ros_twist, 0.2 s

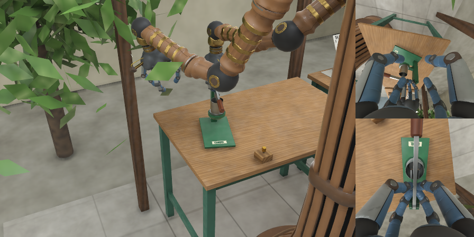R 638 79 1022, -4 2 -100, 95 31 -3, 11, tips 0 -16 177, 15 2 177, 2 14 178, -15 -2 177. L 670 338 1118, 2 -33 -95, 67 71 -23, 80, tips 0 50 179, 50 -1 179, 0 -50 179, -50 0 179. Base. Camera -641 1019 1854, 74 -41 -54, -51 -86 -4

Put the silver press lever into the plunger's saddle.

right_twist: {linear: {x: -0.001, y: 0.000, z: -0.007}, angular: {x: 0.00, y: 0.00, z: 0.00}}
right_gripper: {position: 0.000}
right_thumb: {thumb_x: 0.000, thumb_y: 0.000, thumb_z: 0.000}
right_index: {index_x: 0.000, index_y: 0.000, index_z: 0.000}
right_middle: {middle_x: 0.000, middle_y: 0.000, middle_z: 0.000}
right_ring: {ring_x: 0.000, ring_y: 0.000, ring_z: 0.000}
left_twist: {linear: {x: 0.000, y: 0.000, z: 0.000}, angular: {x: 0.00, y: 0.00, z: 0.00}}
left_gripper: {position: 0.080}
left_thumb: {thumb_x: 0.000, thumb_y: 0.000, thumb_z: 0.000}
left_index: {index_x: 0.000, index_y: 0.000, index_z: 0.000}
left_middle: {middle_x: 0.000, middle_y: 0.000, middle_z: 0.000}
left_ring: {ring_x: 0.000, ring_y: 0.000, ring_z: 0.000}
cmd_vel: {linear: {x: 0.000, y: 0.000}, angular: {z: 0.00}}
